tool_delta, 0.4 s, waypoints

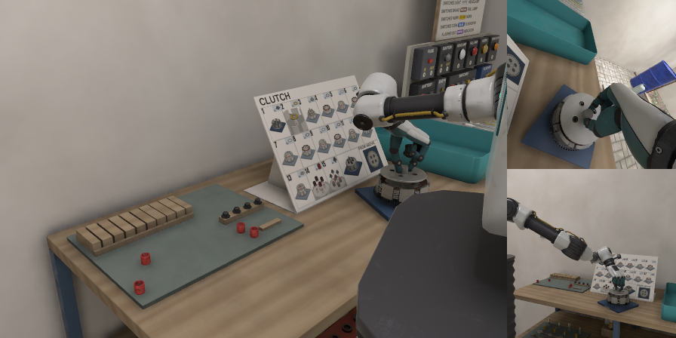R 370 413 1040, -1 100 3, 97 0 24, 5, tips 14 34 124, 15 63 125, 6 45 63, -10 43 56, -22 42 51. Base. Camera 512, 0 37 93, 100 1 0

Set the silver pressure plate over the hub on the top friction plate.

R499502500500500500495t504535483i507466483m500499501r500500500l501499501 B500500500
